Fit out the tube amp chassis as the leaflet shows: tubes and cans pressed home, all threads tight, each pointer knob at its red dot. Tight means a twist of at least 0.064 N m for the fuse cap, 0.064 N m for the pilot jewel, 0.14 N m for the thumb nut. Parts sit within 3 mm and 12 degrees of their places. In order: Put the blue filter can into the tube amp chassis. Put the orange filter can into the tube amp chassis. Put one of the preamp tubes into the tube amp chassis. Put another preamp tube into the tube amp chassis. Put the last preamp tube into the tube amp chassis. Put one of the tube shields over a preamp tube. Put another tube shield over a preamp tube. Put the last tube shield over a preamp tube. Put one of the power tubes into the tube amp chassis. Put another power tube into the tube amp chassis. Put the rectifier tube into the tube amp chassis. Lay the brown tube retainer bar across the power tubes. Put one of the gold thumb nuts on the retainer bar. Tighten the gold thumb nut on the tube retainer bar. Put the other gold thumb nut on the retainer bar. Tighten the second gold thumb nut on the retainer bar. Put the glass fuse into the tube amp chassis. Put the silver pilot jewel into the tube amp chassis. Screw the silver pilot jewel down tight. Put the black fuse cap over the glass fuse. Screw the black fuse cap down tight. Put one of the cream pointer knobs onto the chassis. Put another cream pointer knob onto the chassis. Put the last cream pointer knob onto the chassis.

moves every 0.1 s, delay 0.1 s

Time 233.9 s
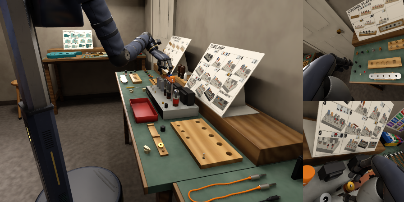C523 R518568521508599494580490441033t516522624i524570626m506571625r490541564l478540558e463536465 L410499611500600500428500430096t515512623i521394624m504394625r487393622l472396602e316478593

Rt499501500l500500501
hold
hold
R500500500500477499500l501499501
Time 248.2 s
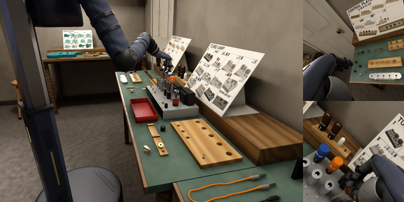C523 R517567523510599504592489537000t509539621i522547622m504559624r490543556l478542551e473534432 L409499612500600500428500430096t515512623i521394624m504394625r487393622l472396602e316478593

R502503495500518501500t508518493i500498499m501486494r500500501
Rt505506498i502508503m501495497r500498504l500500502
Rt503490503i502520505m501507500r500497508l501497505
Rt502484503i503523504m501512500r500498505l501498507
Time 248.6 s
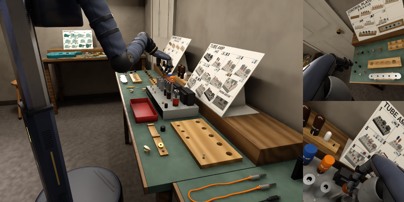C523 R518567521511599502598489515000t513539621i522546621m506558625r490543557l478542551e470536439 L410499611500600500428500430096t515512623i521394624m504394625r487393622l472396602e316478593

Rt502482503i502521504m501513501
Rt502481503i501513502m500507501r500500502l500500504 L501500500
Rt502481503i500504500r500499503l500500502
Rt502481503i499500500r500500502
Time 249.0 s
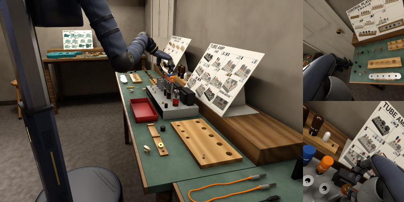C523 R519566521511599502598489515023t514532622i524570626m506570625r490541563l479539558e470536439 L410499611500600500428500430096t515512623i521394624m504394625r487393622l472396602e316478593

Rt500499500i500499500r500500502
R500500500t499505500i500499500
Rt499507500
Rt500505500
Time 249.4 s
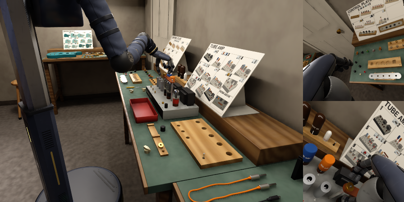C523 R518568522510599502598489515036t515519625i524570626m506570625r490540566l479539559e470536439 L409499611500600500428500430096t515512623i521394624m504394625r487393622l472396602e316478593

hold
hold
R499501500499479500500
R499502499499456500500
